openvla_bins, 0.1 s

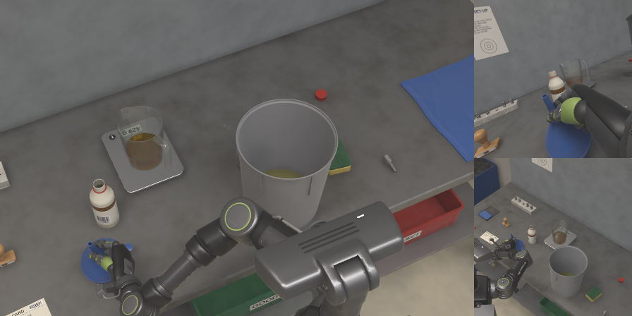R -336 227 1735, -83 -2 56, 31 -84 44, 0, tips 16 47 112, 17 75 113, 6 51 62, -12 46 56, -26 45 52. Camera 1637, 0 -59 -81

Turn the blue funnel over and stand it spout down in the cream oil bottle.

127 124 124 149 135 121 1 128 128 128 128 128 128 128 128 128 128 128 128 128 128 128
